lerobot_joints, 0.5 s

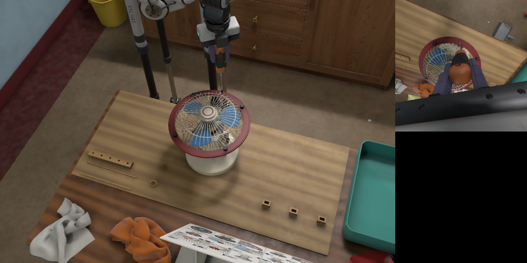R joints -98 108 59 103 -116 -114 140, 544 285 378, 0 0 -100, -42 91 0, 31. Torso joints 685. Base. Camera 1413 461 1297, -54 -17 -83, -19 98 -8
{"j1.pos": -97.9, "j2.pos": 107.6, "j3.pos": 59.5, "j4.pos": 102.6, "j5.pos": -115.9, "j6.pos": -113.9, "j7.pos": 140.2, "grip.pos": 28, "t1.pos": 684.7, "forward.pos": 0.0, "left.pos": 0.0, "turn_left.pos": 0.0}

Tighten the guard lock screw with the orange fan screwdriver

{"j1.pos": -100.6, "j2.pos": 112.0, "j3.pos": 62.0, "j4.pos": 103.4, "j5.pos": -119.1, "j6.pos": -109.8, "j7.pos": 88.3, "grip.pos": 0, "t1.pos": 684.4, "forward.pos": -0.1, "left.pos": 0.0, "turn_left.pos": 0.0}
